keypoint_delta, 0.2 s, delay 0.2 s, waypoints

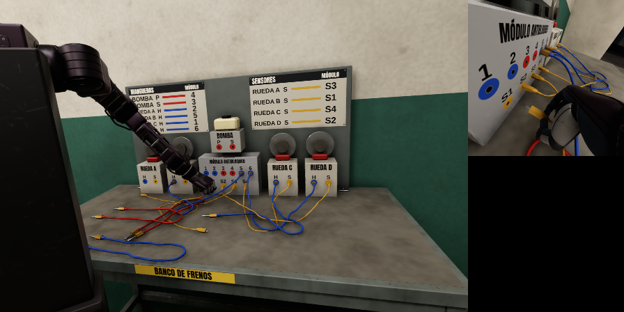R -136 387 1037, 6 91 40, 96 6 -28, 0, tips 14 29 90, 16 46 91, 6 38 53, -9 36 47, -18 35 43. Base. Camera 423, -2 22 97, 100 7 0

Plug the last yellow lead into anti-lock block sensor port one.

R502513514506500499497499502t501512494i502489493r500500500l501499501 B500500500
